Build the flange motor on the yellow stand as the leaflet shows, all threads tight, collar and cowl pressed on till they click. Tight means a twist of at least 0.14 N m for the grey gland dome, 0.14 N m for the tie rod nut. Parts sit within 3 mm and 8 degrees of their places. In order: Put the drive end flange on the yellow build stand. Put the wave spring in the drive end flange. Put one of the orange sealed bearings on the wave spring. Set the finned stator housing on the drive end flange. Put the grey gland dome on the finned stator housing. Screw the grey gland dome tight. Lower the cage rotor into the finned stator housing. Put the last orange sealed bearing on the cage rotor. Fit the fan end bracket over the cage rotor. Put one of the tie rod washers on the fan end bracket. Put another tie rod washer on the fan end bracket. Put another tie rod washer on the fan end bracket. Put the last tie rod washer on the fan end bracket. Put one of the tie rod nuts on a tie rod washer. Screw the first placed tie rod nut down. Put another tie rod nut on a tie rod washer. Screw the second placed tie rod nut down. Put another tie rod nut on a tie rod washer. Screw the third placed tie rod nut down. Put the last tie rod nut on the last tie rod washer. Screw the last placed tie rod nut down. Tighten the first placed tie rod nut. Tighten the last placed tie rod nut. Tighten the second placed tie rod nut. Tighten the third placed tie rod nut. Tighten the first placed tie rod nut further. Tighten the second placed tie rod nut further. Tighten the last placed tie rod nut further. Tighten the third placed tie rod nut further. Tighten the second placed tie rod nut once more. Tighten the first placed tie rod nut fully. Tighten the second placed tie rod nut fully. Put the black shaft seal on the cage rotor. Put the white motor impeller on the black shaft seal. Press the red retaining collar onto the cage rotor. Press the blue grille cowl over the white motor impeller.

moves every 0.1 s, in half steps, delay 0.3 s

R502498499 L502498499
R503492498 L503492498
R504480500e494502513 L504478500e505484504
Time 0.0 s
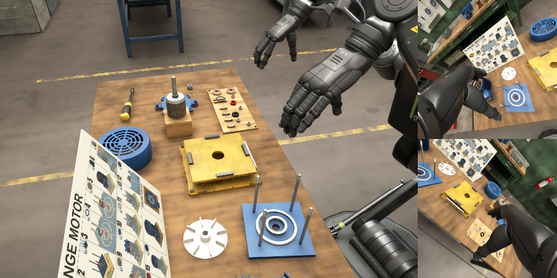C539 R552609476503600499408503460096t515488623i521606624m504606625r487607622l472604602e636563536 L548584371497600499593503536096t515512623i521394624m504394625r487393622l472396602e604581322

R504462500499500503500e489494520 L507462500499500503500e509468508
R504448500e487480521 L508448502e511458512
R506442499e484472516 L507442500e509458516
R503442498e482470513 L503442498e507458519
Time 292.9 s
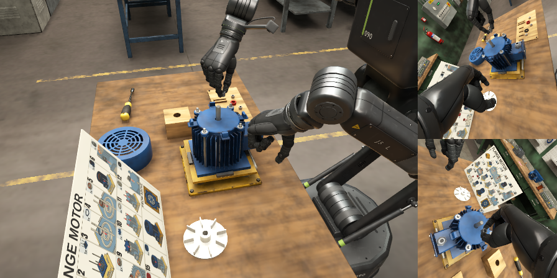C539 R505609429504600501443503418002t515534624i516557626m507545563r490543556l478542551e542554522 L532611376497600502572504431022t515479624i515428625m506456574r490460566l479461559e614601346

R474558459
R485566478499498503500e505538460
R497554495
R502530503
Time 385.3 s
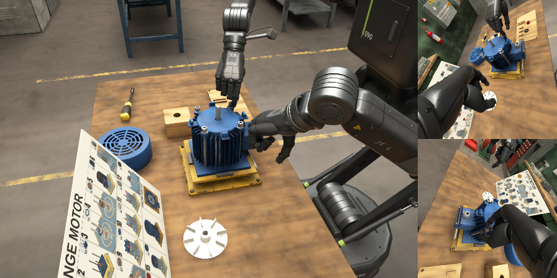C539 R518625445503600502486502401008t518532624i515567626m506544574r490540566l479539560e543565544 L532611376497600502572504431022t515479624i515428625m506456574r490460566l479461559e614601346

R481500511i501492498
R485500478i501492498
R495498452i500495499e489496444
R508496461i499500500
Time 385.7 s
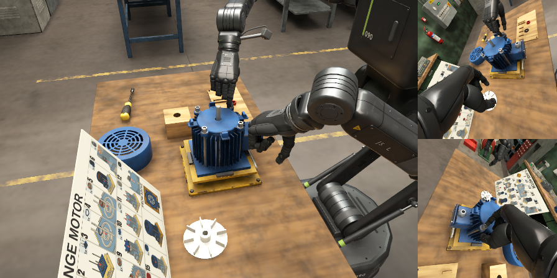C539 R514625445503600502486502401010t515531624i515568626m506544574r490540566l479539560e543566543 L532611376497600503572504431022t515479624i515428625m506456574r490460566l479461559e614601346

R517496490i500502501
R523498503i500503501
R524498502t504502500
R523496491t506503500
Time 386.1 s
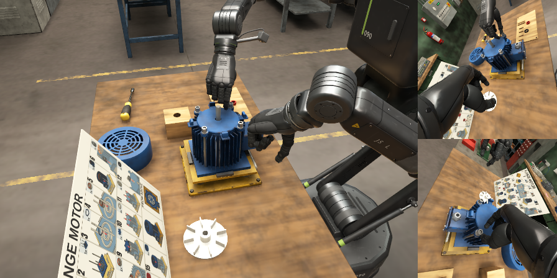C539 R512625440503600503486503401008t513529624i516560624m506544574r490540566l479539560e542565537 L532611376497600502572504431022t515479624i515428625m506456574r490460566l479461559e614600346

R522496490t507504500
R518496508t507506499
R508496526t504508499
R491496528t500503500
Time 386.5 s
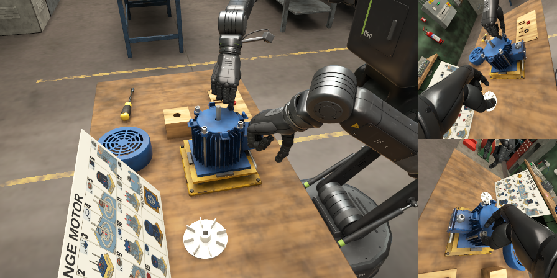C539 R515625440503600503486503401012t511526625i516563625m506544574r490540566l479539560e542565538 L532611377497600502572504431022t515479624i515428625m506456574r490460566l479461559e614600346

R482496517t497499500
R486498508
hold
Ri499500500
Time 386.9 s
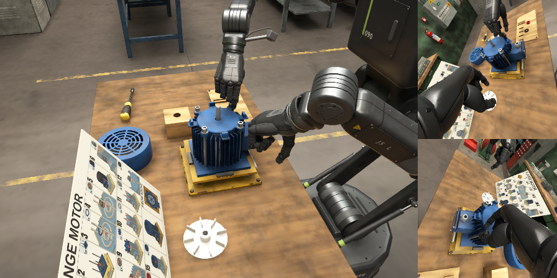C539 R516624443503600502486503401006t518532624i516563625m506544574r490540566l479539560e543565541 L532611376497600502572504431022t515479624i515428625m506456574r490460566l479461559e614600346

hold
R505496501
R513496499
R521498500
